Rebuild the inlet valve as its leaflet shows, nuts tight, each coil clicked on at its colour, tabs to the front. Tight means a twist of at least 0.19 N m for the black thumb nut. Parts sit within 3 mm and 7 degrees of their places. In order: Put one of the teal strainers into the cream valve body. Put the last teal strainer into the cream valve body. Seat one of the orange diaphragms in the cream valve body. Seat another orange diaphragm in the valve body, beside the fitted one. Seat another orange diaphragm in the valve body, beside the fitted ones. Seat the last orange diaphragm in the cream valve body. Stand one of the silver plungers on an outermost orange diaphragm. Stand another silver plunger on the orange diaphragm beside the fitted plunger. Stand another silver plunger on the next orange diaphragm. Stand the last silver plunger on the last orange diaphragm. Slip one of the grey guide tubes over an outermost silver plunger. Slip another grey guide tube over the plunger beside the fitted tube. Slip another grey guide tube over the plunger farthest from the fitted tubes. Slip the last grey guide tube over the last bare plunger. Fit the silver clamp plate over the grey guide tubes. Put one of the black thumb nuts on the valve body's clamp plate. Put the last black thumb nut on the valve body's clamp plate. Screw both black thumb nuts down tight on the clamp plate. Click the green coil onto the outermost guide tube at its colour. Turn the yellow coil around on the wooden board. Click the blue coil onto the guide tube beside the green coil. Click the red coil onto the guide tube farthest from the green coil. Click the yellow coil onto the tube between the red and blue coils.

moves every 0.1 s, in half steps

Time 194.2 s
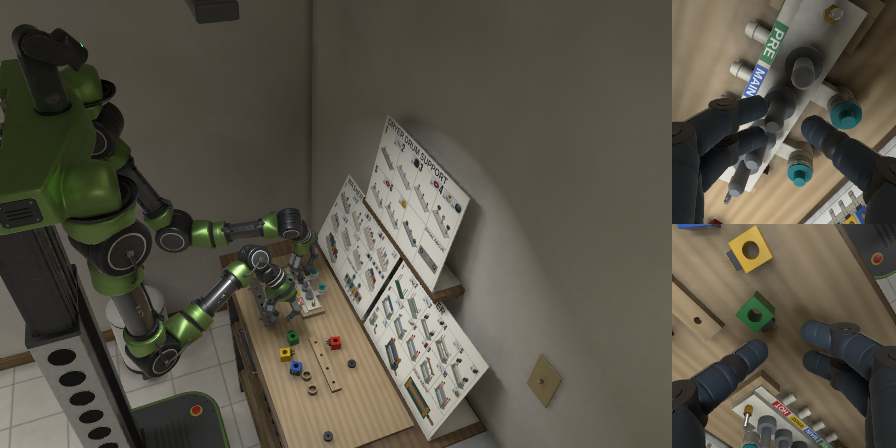C540 R467807501500600500402500521023t500480646i512520646m488520646e395769441 L480815559494599492571510570023t500521645i512481647m488480646e385762543

R490502512500496500500 L492454504
R482506528500486500500t500491499i500508500m500508500 L474448510500496498500
R469512548500476500500t500488499i500511500m500511500 L448452521502492498500
R457516568500468500500i500510500 L420464535504488498500
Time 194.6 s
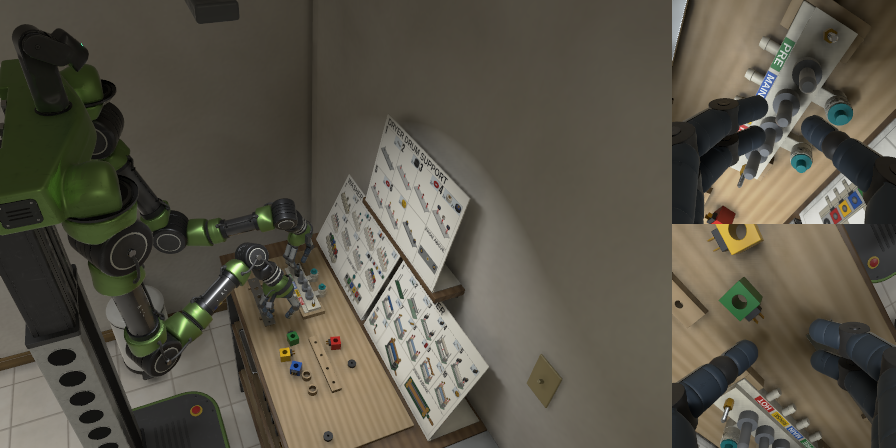C540 R464808507500600500401500512039t500471645i512527647m488527646e395769442 L475807561496600492569509572023t500521645i512481647m488480646e381764543

R449520585500462500500t500494500 L399476547506486498500
R445520593500458498500 L391484553506486496500
R445522593500456500500 L389488555506484496500
R445526589502456500500 L389492553506484498500
